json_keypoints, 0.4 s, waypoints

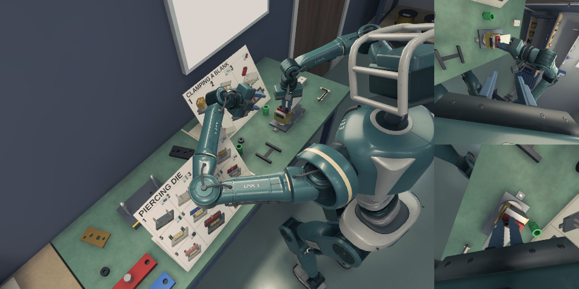R 458 -60 929, -1 -1 -100, 51 86 -1, 12. L 421 128 1107, 1 -82 -57, 0 -57 82, 41. Base. Camera -170 618 1814, 57 -28 -77, -56 -82 -12
{"right": {"points": [459.1, -58.7, 1049.1, 450.1, -73.7, 929.3, 466.7, -45.9, 928.9]}, "left": {"points": [420.3, 226.6, 1175.8, 421.5, 110.9, 1132.0, 421.3, 145.5, 1082.3]}, "base": [0.0, 0.0, 0.000]}

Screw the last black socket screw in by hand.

{"right": {"points": [459.1, -58.5, 1050.6, 449.6, -76.2, 930.9, 467.2, -43.2, 930.4]}, "left": {"points": [420.4, 226.6, 1175.7, 421.5, 110.9, 1131.9, 421.3, 145.5, 1082.3]}, "base": [0.0, 0.2, 0.000]}
